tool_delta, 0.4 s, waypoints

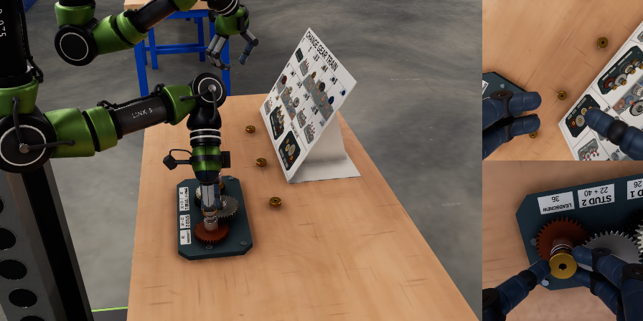R -76 613 786, 1 100 -1, -5 1 100, 19, tips 0 -20 145, 12 17 146, -12 15 146. L -29 447 1156, 0 100 0, 80 0 61, 38, tips 0 28 130, 12 -27 130, -12 -27 131. Base. Camera 698, -1 53 85, 100 2 0

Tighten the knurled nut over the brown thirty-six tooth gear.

R501501500500501501499t500499500i500501500m500501500 L500500500500500500499t500500500i500500500m500500500 B500500500
